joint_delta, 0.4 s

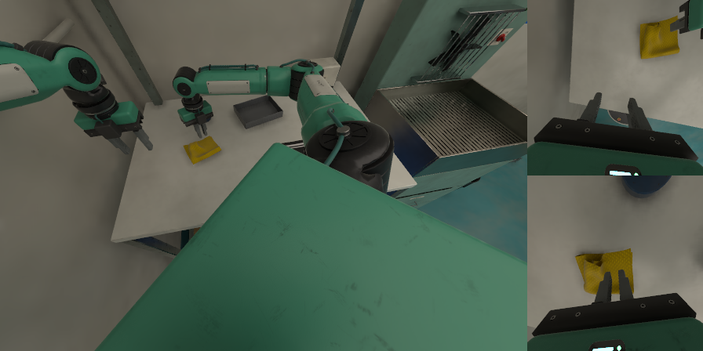R joints 65 57 -70 96 80 -87 53, 601 -361 63, 1 7 -100, -29 -96 -7, 13. L joints 114 -4 -113 78 120 -73 31, 564 -134 216, 0 0 -100, -67 -74 0, 50. Torso joints 658. Camera 95 -60 585, 30 -44 -85, -83 -56 0

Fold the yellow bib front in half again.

R476496487488482535544500 L501500500500500499500500
